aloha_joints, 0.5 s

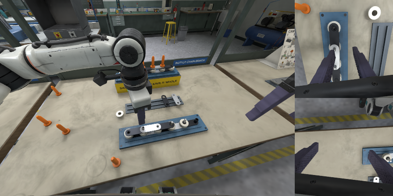R joints 110 84 -80 120 -72 115 -139, 316 -384 197, 0 0 -100, 0 100 0, 128. L joints 95 21 -83 110 97 -96 19, 370 31 113, 2 -1 -100, 94 33 1, 45. Torso joints 328. Base. Camera 150 0 448, 69 0 -72, 0 -100 0
[1.663, 0.362, -1.443, 1.916, 1.691, -1.678, 0.333, 0.35, 1.923, 1.459, -1.391, 2.097, -1.249, 2.000, -2.431, 1.00, 0.328, 0.000, 0.000, 0.000]

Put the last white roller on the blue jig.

[1.653, 0.635, -1.450, 1.975, 1.640, -1.666, 0.378, 0.34, 1.855, 1.222, -1.396, 2.155, -1.234, 1.880, -2.211, 0.82, 0.329, 0.000, 0.000, 0.000]
